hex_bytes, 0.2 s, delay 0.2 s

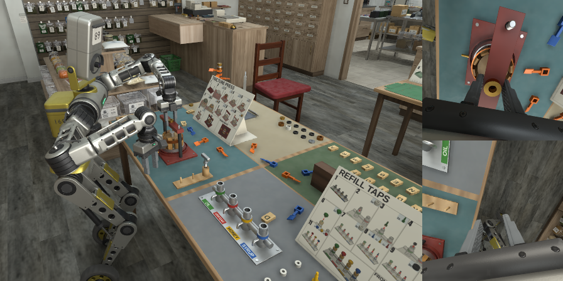R -223 635 948, 0 100 -1, -49 0 -87, 38. L -200 651 1380, 0 100 1, 86 0 51, 34. Base. Camera 817, 0 48 88, 100 0 0

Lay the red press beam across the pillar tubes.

800800800800800800A6880A80080C80B7F97F77DE800800800
